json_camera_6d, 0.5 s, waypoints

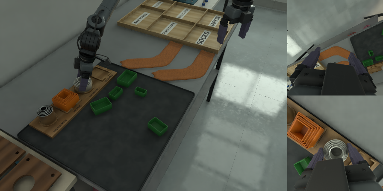R -277 -62 1033, -33 73 60, -28 -68 68, 77. L 342 -229 900, 0 71 71, -92 27 -28, 94. Base. Camera 744, 0 -71 -71
{"right": {"position": [-0.277, -0.062, 1.033], "rotation": [-0.903, -0.059, -0.426, -0.275, -0.682, 0.677], "gripper": 0.077}, "left": {"position": [0.342, -0.229, 0.900], "rotation": [0.388, 0.653, -0.651, -0.922, 0.272, -0.277], "gripper": 0.094}, "base": [0.000, 0.000, 0.000]}

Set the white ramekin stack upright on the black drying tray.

{"right": {"position": [-0.277, -0.059, 1.033], "rotation": [-0.903, -0.058, -0.426, -0.276, -0.682, 0.678], "gripper": 0.092}, "left": {"position": [0.342, -0.229, 0.899], "rotation": [0.388, 0.653, -0.651, -0.922, 0.272, -0.277], "gripper": 0.094}, "base": [0.000, 0.000, 0.001]}
